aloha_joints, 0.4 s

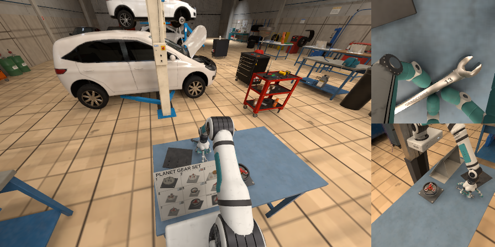R joints 12 60 80 -5 39 83, 665 -138 -1, 0 -5 -100, -1 -100 5, 22, tips 0 -18 131, 113 -37 129, 11 16 132, -11 15 133, -113 -37 129. Torso joints 805. Base. Camera 27 167 883, 76 -18 -63, -23 -97 0
[0.204, 1.045, 1.397, -0.083, 0.684, 1.444, 0.14, 0.000, -0.018, 0.131, 0.113, -0.037, 0.129, 0.011, 0.016, 0.132, -0.011, 0.015, 0.133, -0.113, -0.037, 0.129, 0.805, 0.000, 0.000, 0.000]

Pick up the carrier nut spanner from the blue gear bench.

[0.204, 1.052, 1.390, -0.084, 0.689, 1.448, 0.09, 0.000, -0.015, 0.133, 0.113, -0.037, 0.129, 0.008, 0.012, 0.132, -0.008, 0.011, 0.133, -0.112, -0.036, 0.129, 0.805, 0.000, 0.000, 0.000]
